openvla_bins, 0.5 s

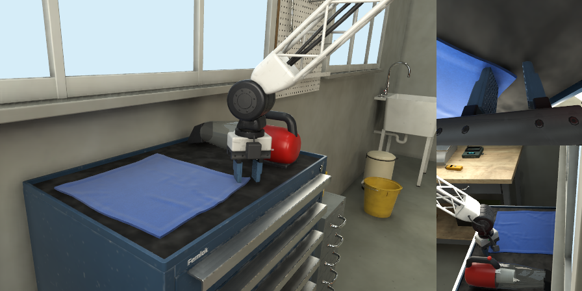R 70 73 800, -4 96 28, 98 -2 20, 35. Camera 1267, 3 -96 -28

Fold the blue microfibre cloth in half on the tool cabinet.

121 128 127 128 128 128 1
